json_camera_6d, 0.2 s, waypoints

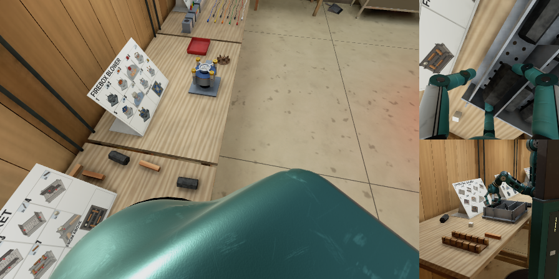R -338 428 542, -14 48 87, 97 24 2, 83, tips 0 -37 152, 49 28 152, -49 28 152. Base. Camera 784, 0 -52 -86
{"arm": {"position": [-0.338, 0.428, 0.542], "rotation": [0.199, -0.843, 0.500, 0.970, 0.241, 0.020], "gripper": 0.083, "thumb": [0.000, -0.037, 0.152], "index": [0.049, 0.028, 0.152], "middle": [-0.049, 0.028, 0.152]}, "base": [0.000, 0.000, 0.000]}

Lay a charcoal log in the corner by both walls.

{"arm": {"position": [-0.338, 0.438, 0.559], "rotation": [0.199, -0.842, 0.501, 0.970, 0.242, 0.022], "gripper": 0.068, "thumb": [0.000, -0.037, 0.152], "index": [0.035, 0.020, 0.151], "middle": [-0.035, 0.020, 0.151]}, "base": [0.000, 0.000, 0.000]}
